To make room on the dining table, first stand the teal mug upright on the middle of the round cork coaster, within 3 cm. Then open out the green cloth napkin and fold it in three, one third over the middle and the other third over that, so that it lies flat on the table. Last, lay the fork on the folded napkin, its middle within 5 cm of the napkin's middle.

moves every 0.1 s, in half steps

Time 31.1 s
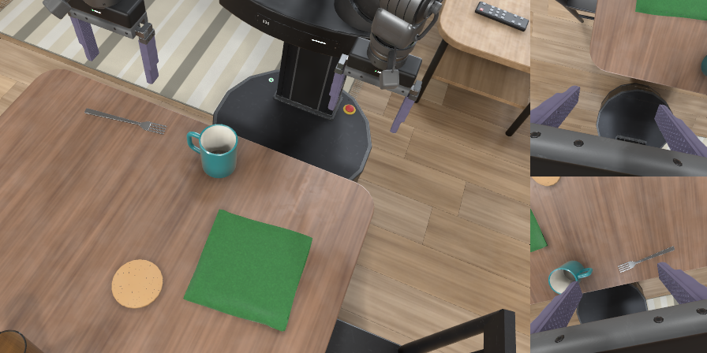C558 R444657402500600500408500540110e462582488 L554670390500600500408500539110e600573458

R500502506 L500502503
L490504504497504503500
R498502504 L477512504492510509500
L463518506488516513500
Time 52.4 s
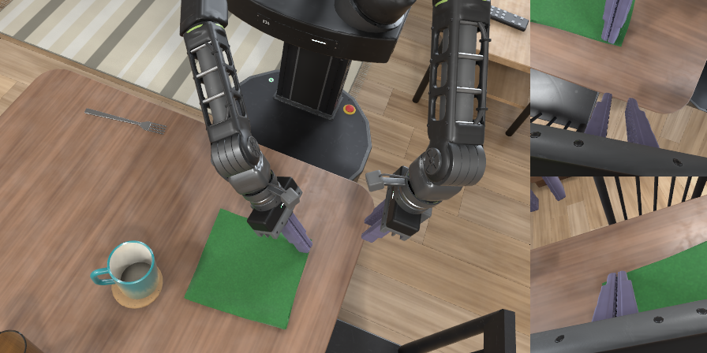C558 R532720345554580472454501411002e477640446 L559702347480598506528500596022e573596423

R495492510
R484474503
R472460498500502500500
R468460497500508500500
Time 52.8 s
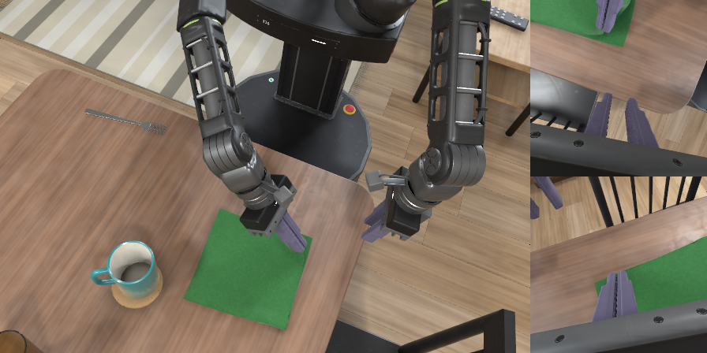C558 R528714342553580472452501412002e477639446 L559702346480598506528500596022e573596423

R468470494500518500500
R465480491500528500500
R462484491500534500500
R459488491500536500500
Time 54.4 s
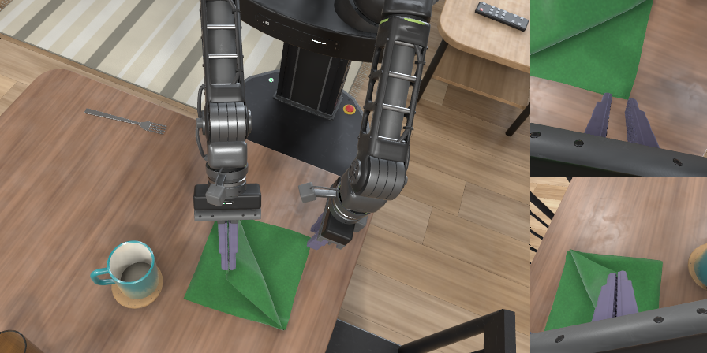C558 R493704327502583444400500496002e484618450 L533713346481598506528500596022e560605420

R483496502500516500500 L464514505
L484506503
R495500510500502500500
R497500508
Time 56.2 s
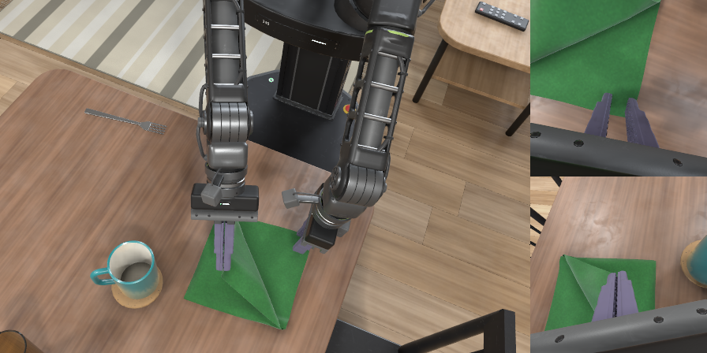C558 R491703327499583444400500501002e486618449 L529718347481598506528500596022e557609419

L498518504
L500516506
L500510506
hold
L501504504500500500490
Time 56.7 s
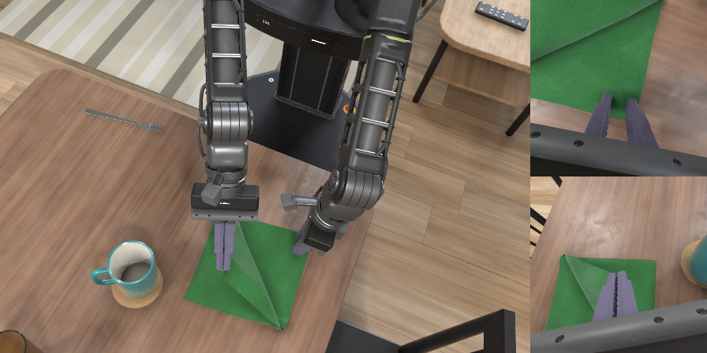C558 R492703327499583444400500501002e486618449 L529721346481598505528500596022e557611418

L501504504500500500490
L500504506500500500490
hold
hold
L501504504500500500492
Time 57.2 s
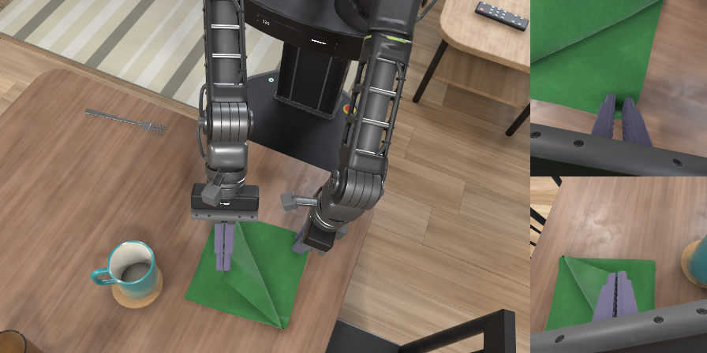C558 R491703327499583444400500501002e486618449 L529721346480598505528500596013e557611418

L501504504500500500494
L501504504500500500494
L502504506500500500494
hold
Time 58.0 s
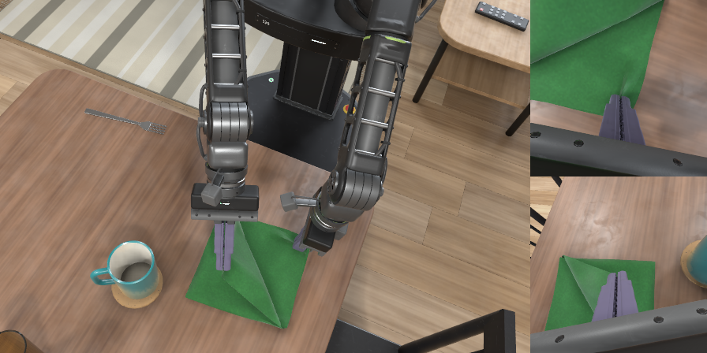C558 R491703327499583444400500501002e486618449 L529721346481598506528500596002e557611418

L501496504
L500476503
L499458499
L499454499
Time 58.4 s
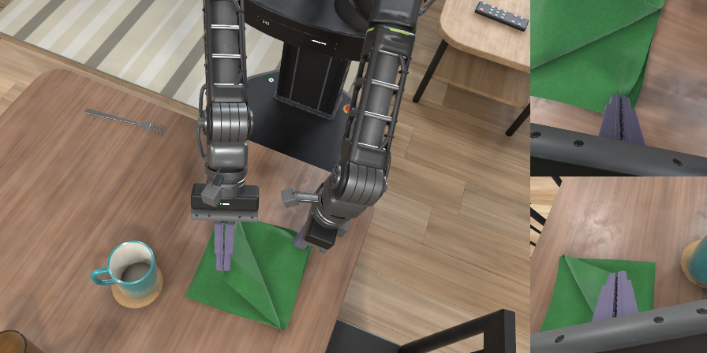C558 R491703327499583444400500501002e486618449 L529715346481598506528500596002e557609419

L499466501
L497484503
L498496504
hold
L501500504
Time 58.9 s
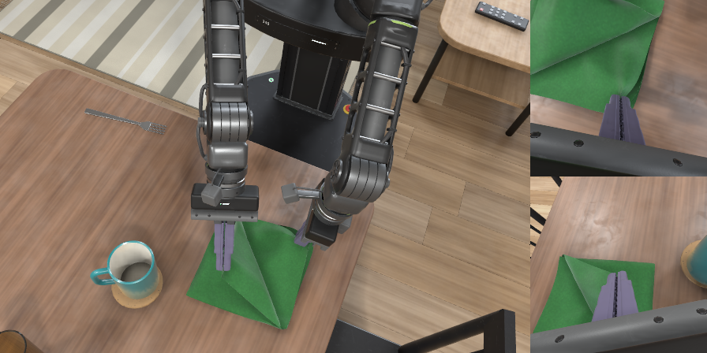C558 R491703327499583444400500501002e486618449 L528712345481598506528500596002e558607420

R498500507500498503500 L497498500498496504500
R498500507499492508500 L486498491495490510500
R498500507498484513500 L477498480495484515500
R497498505496478517500 L471500470492480521500e510538475
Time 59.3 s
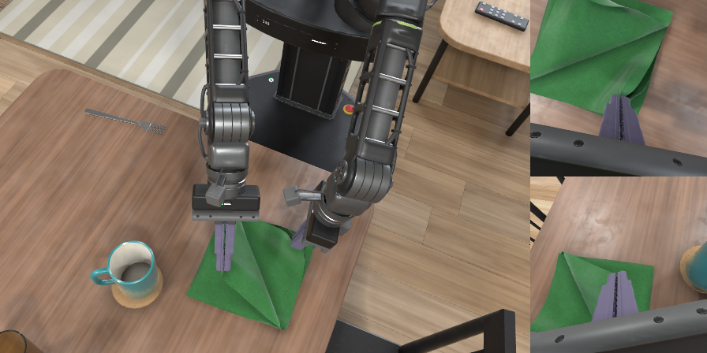C558 R491703327499582443400495494002e486618449 L526711342474597502521504598002e560607419

R494500505496474520500 L467502465492478524500e511542474
R494498502497474521500 L465506467496478522500e516554467
R494498502497474521500 L468510467500480521500e519566461
R496500504497472521500 L471516467502482520500
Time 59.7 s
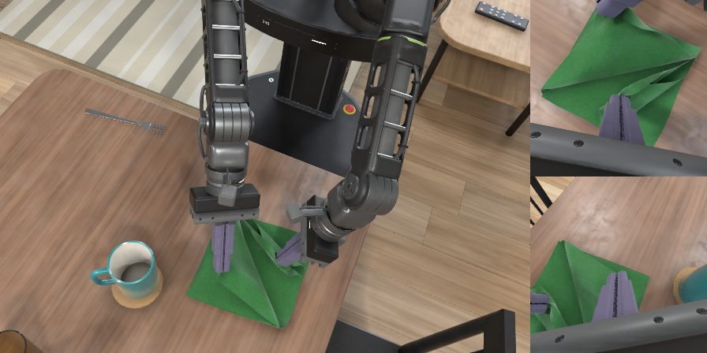C558 R490703326498581441405479475002e485618449 L518713334459591494504508600002e562612416

R496498504497472521500 L475518472503482519500
R497498505497472521500 L479518479503486516500
R497498505497472521500 L485512486502490511520
R496500504497474521500 L493506495501494507500
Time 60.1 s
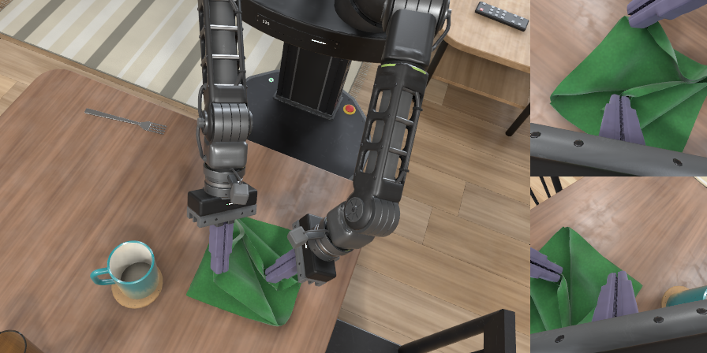C558 R490703326498580440418464456002e484618450 L513717328449586492493505600002e564621412

R497500503496474520500 L500496506500494503500
R498498504495472521500 L505484512504490499500
R497496505496472522500 L509474516510482499500
R498500504497474521500 L514472522516474500500
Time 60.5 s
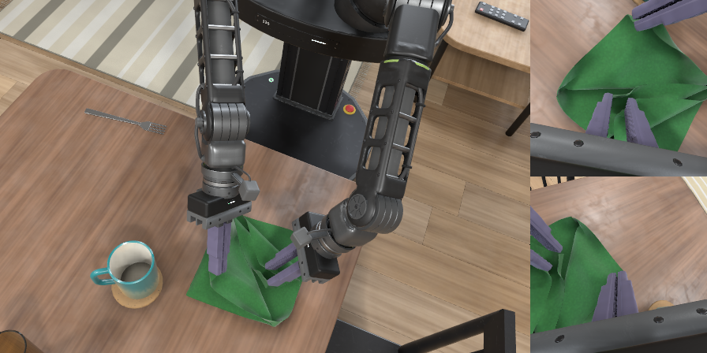C558 R489703325498578437433452443002e482617450 L514714328449586492487502599021e564617413

R498500504497478518500 L517472522516470497500
R498500504498484513500 L517482522513468494500
R497498505498488507500 L517492522509468492500
R498500507498494504500 L517498522508468491500
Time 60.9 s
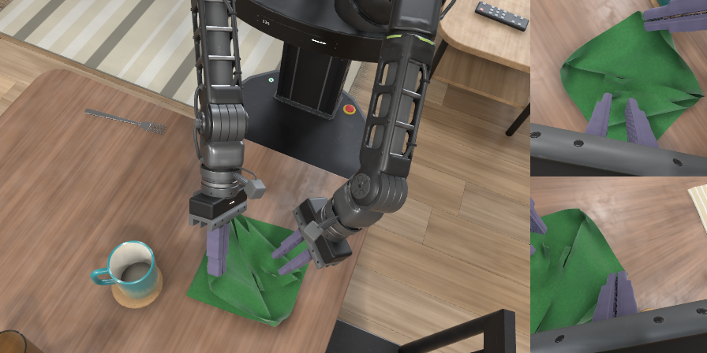C558 R488703324498577436450444434002e481618450 L518710332455588489461492592022e563608417

L516500524506466489500
L518504524505466488500
L520508525505466488500
L520506525506466489500e468510509
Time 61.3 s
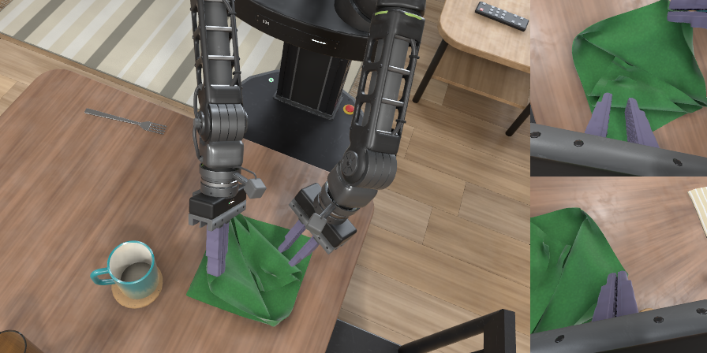C558 R488703324498577436451443434002e481618450 L522711337466592482437492578022e558601424

L520506528506468489500e465512509
L520506528506468489500
L520506528506466489500
L518508527506466489500
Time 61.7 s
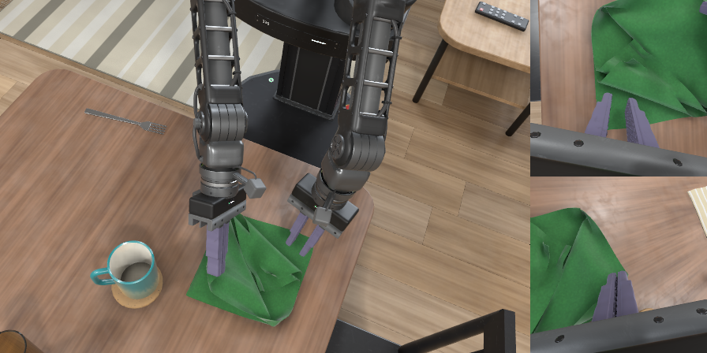C558 R488703324498577436450443434002e481618450 L526712342476595480421493561022e550599430

L518508527506466489500
L520506528506468489500
L517504525505472490500
L513504521503478492500
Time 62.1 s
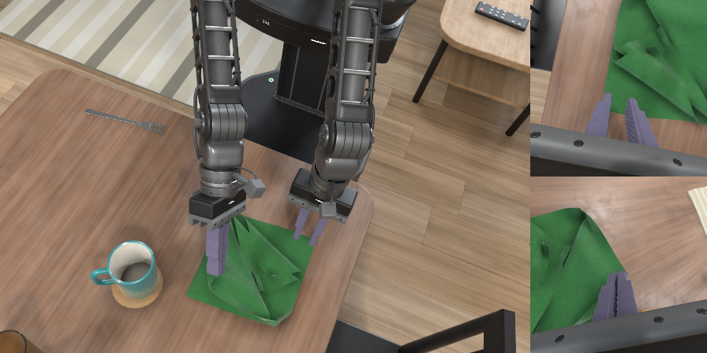C558 R488703324498577436450443434002e481618450 L531713347490598480407498537022e543599435

L509502513503486495500
L504500507500492497500
hold
hold
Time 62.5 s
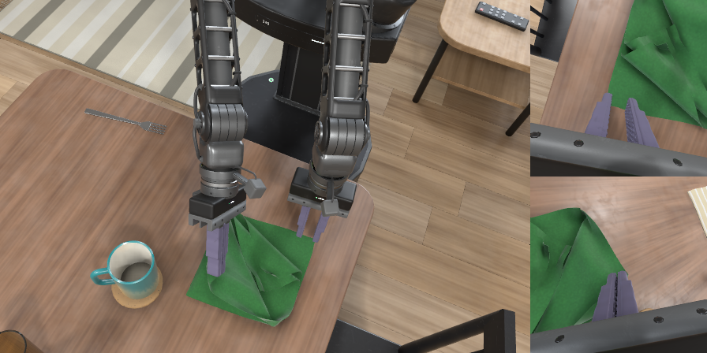C558 R488703324498577436450443434002e481618450 L532714349494598480404500530022e540599437

hold
L496516498
L493530495
L495532497
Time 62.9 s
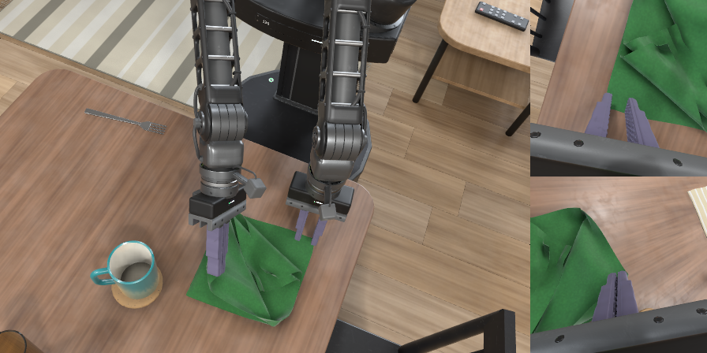C558 R488703324498577436450443434002e481618450 L532716348494598480405500530022e540602435

L499524501500500500500
L500518503
L500514503
L500508503e500530476
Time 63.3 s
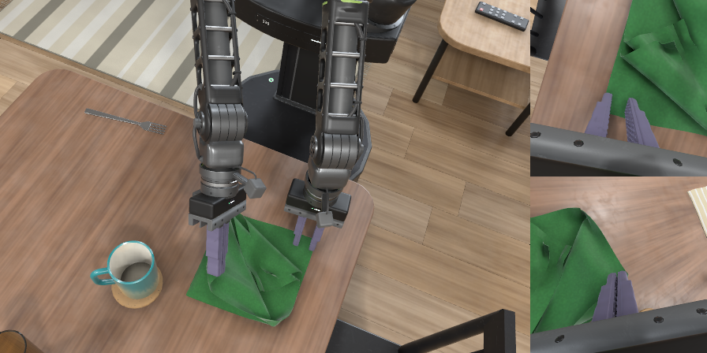C558 R488703324498577436450443434002e481618450 L531721347494598481405500530022e540604433

L498506504500500500490
L498506504500500500490
L500506503500500500490
hold
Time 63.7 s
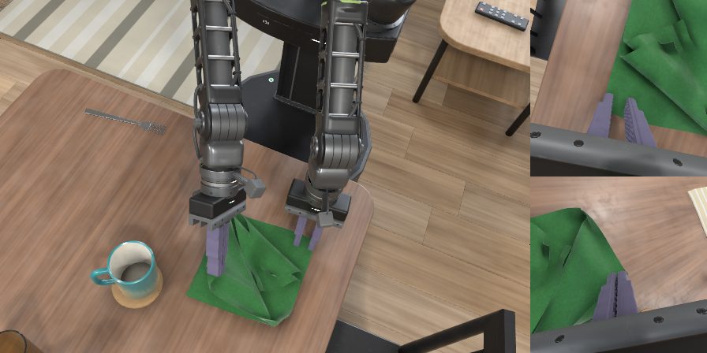C558 R488703324498577436450443434002e481618450 L531721347494598481405500530014e539605433

L500506506500500500493
L500506506500500500494
hold
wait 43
L501504504
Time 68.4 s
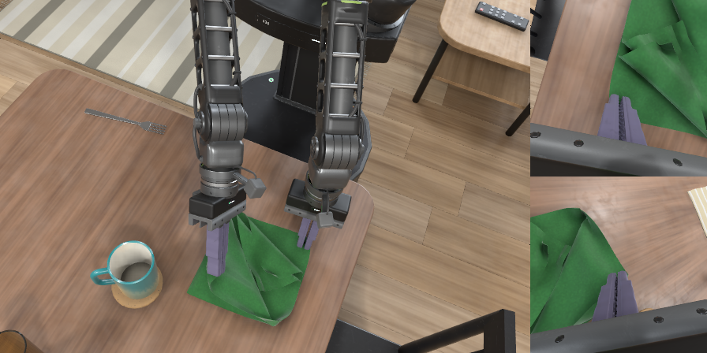C558 R488703324498577436450443434002e481618450 L531721347494598481405500530004e539605433

L499488501
L497472500499500499495
R501498507 L497464500
L500470500
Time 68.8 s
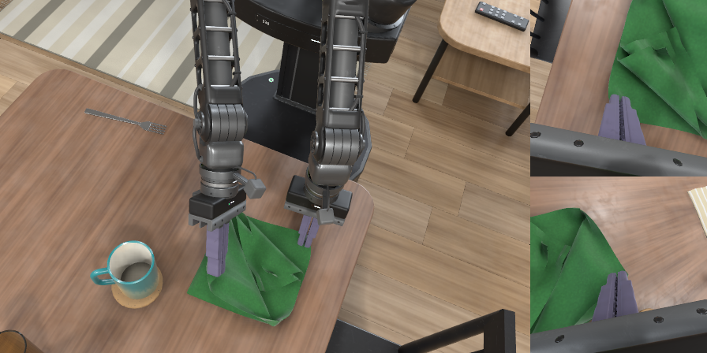C558 R488703324498577436450444434002e481618450 L531717347494598481405500530003e540602435

L500482500
L499494501
hold
hold
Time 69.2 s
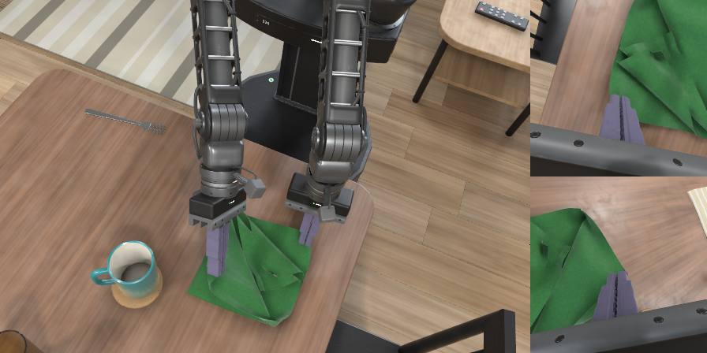C558 R488703324498577436450443434002e481618450 L531714346494598480405500530002e540602435

hold
hold
R494488514501500501500 L502484496497508497500
R485474522504498502500 L505466488493518495500
R479462527507498502500 L508450479489524494500
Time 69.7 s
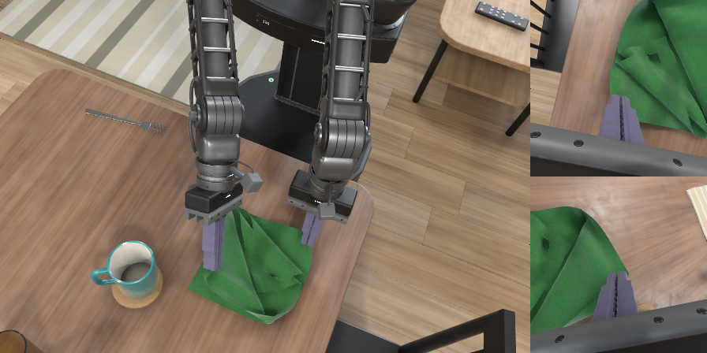C558 R487700326498578437451444433002e480615451 L532710344494598479407503536002e541600436

R476456530508498503500 L510442472488528492500
R474454531508498503500 L510436469488530492500e522498486
R474454531510500502500 L509436471485532492500e521498484
R473452530508500503500 L507436472485532492500e524498484
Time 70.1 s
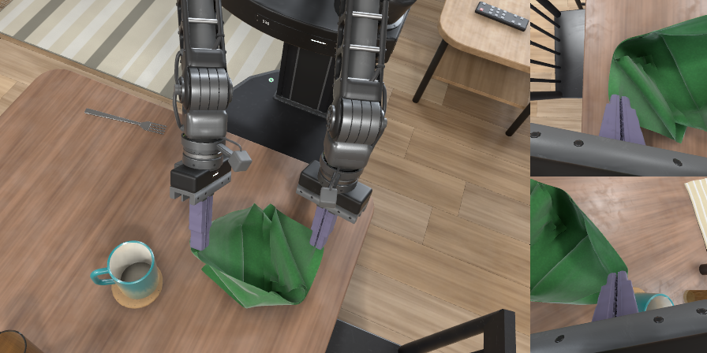C558 R480688332497582443453448429002e476608455 L534695336494595469420514558002e545595438

R471452531508498503500 L510436472485530492500
R473454530508498503500 L510438472485530492500
R473454530508498503500 L507436472486530491500
R476454530508498503500 L506436473488530492500
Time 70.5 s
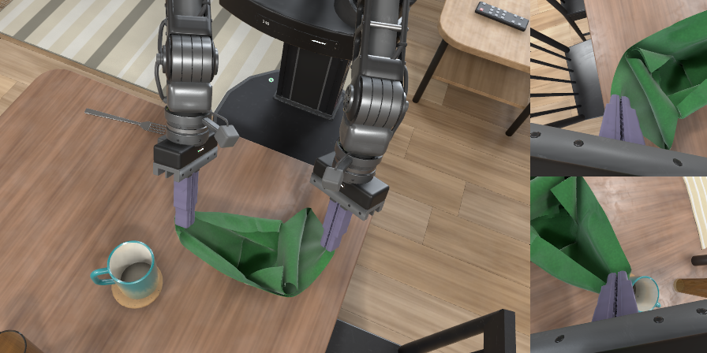C558 R475679337495585448455451425002e473603459 L536683330491592462435524572002e551590439

R474452528508500503500 L506436476486530494500
R474452525508500503500 L503434476485532492500
R474448525508498503500 L501434477486530491500
R473442524501498504500 L500432479485528489500
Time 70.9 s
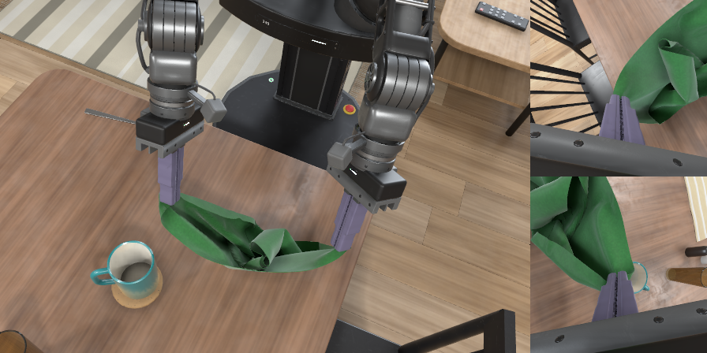C558 R470668341494588453457455422002e471600462 L537668324487589456455535582002e558586439

R472434522491500505500 L500430482482528486500e511508482
R472430520487500506500 L497430484482528486500e507508483
R472428517487498506500 L494430484482526486500
R475428514490498506500 L495430486482526486500
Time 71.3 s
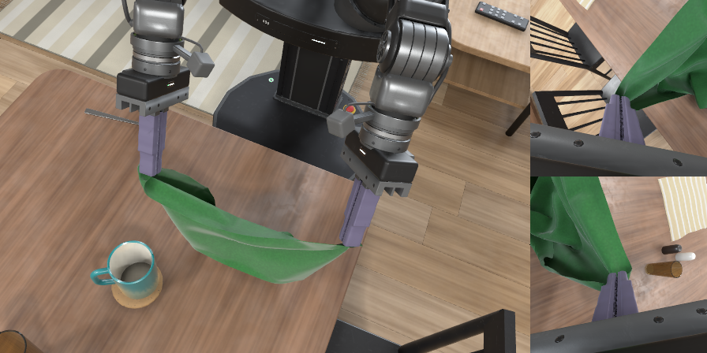C558 R463650345490583445460446426002e469591470 L537651318485583446480551584002e560583441

R475428514490498506500 L491430487482526486500
R475428514488498505500 L491428487481526485500
R471430512488500505500 L487432488481526485500
R470438508490500506500 L482438489482528486500
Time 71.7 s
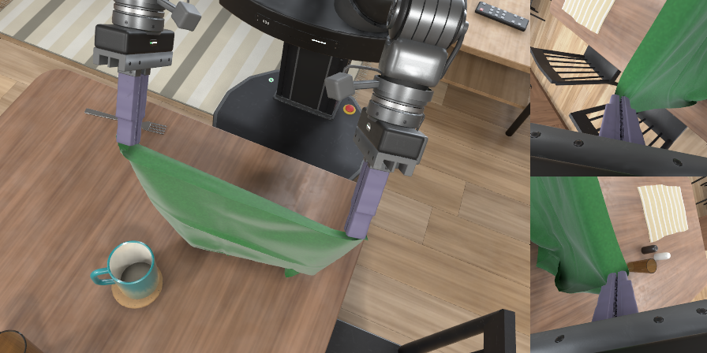C558 R457634346487578439463439430002e468586477 L534635314482577439504562578002e564581443

R466446504490498506500 L478448490484528485500
R465458499493500507500 L474456491487526485500
R466468501495500507500 L469466495490524485500
R472478501497500505500 L476478497491518487500
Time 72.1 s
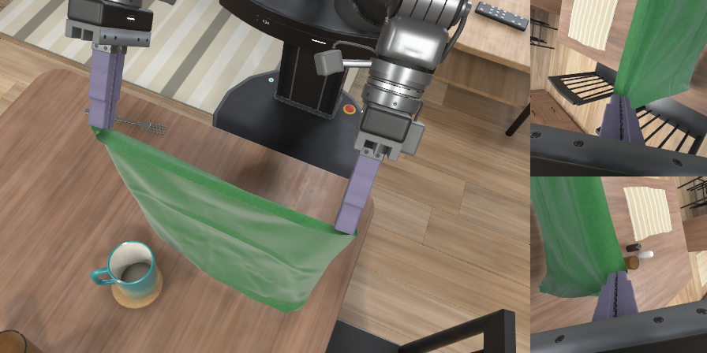C558 R450625345484574435467434433002e467586478 L528626311478574436525567569002e565582441

R480486502 L482486500492512491500
R488496505499500501500 L490492504496506496500
L498498507499502499500
hold
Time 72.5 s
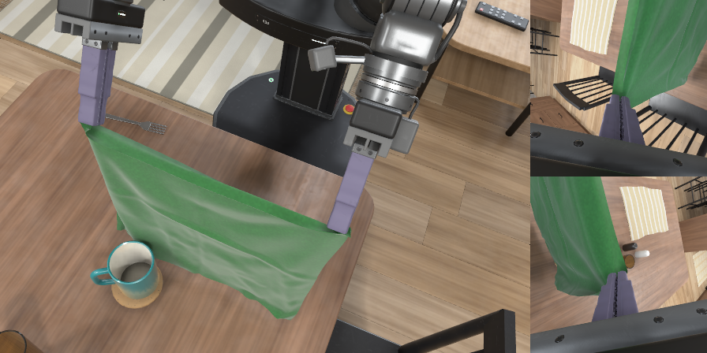C558 R449623345483574434467433433002e467587477 L527625311477573436531568567002e564583440

R498502507
L500500506
hold
hold
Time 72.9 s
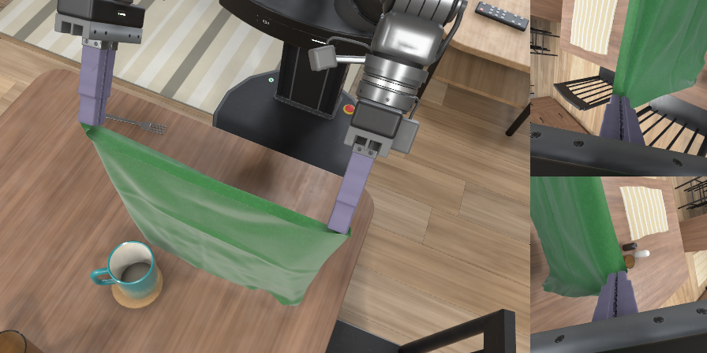C558 R449623345483574434467433433002e467587477 L527625311477573436530568567002e564583440

hold
hold
hold
hold
